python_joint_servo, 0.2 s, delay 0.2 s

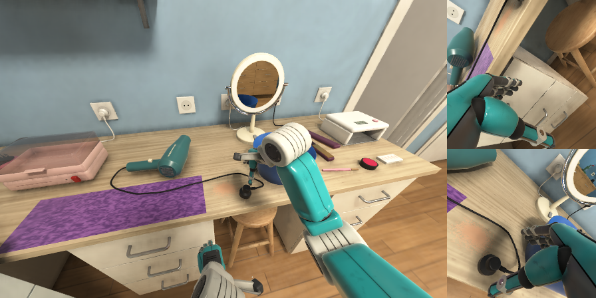R joints 46 23 -13 115 26 -109 39, 401 -143 121, 1 20 -98, 98 -20 -3, 63, tips 10 -8 81, 14 69 82, 3 70 83, -8 70 80, -19 69 68. L joints 8 1 -54 123 -29 -98 44, 253 -27 -17, 0 0 -100, -100 0 0, 63, tips 10 8 81, 14 -69 82, 3 -70 83, -8 -70 80, -19 -69 68. Torso joints 265. Head -12 37. Camera 139 -19 408, 78 -17 -60, -21 -98 0
right.servo_j([0.796, 0.394, -0.228, 2.015, 0.457, -1.896, 0.684])
right.gripper.move(0.063)
right.move_thumb(0.010, -0.008, 0.081)
right.move_index(0.014, 0.069, 0.082)
right.move_middle(0.003, 0.070, 0.083)
right.move_ring(-0.008, 0.070, 0.080)
right.move_little(-0.019, 0.069, 0.068)
left.servo_j([0.132, 0.015, -0.949, 2.149, -0.509, -1.706, 0.768])
left.gripper.move(0.063)
left.move_thumb(0.010, 0.008, 0.081)
left.move_index(0.014, -0.069, 0.082)
left.move_middle(0.003, -0.070, 0.083)
left.move_ring(-0.008, -0.070, 0.080)
left.move_little(-0.019, -0.069, 0.068)
torso.move(0.265)
head.move(-0.211, 0.644)

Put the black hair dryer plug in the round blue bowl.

right.servo_j([0.714, 0.405, -0.232, 1.997, 0.432, -1.800, 0.669])
right.gripper.move(0.056)
right.move_thumb(0.010, -0.002, 0.083)
right.move_index(0.014, 0.065, 0.083)
right.move_middle(0.003, 0.066, 0.083)
right.move_ring(-0.008, 0.065, 0.080)
right.move_little(-0.019, 0.065, 0.070)
left.servo_j([0.132, 0.016, -0.949, 2.147, -0.508, -1.704, 0.769])
head.move(-0.211, 0.647)
